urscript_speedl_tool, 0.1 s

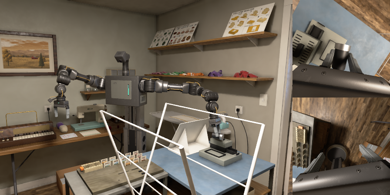R -650 360 1568, 0 100 0, -90 0 43, 110. L 535 482 1491, 20 96 -22, -62 -5 -78, 43. Base. Camera 1502, 0 14 99, 100 0 0

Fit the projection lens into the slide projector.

speedl(in_tool([0.000, 0.000, 0.000, 0.00, 0.00, 0.00]), a=5) # right
rq_move(0) # right
speedl(in_tool([0.117, -0.198, -0.008, -0.05, 0.00, 0.46]), a=5) # left
rq_move(179) # left
set_base([0.000, 0.000, 0.00])
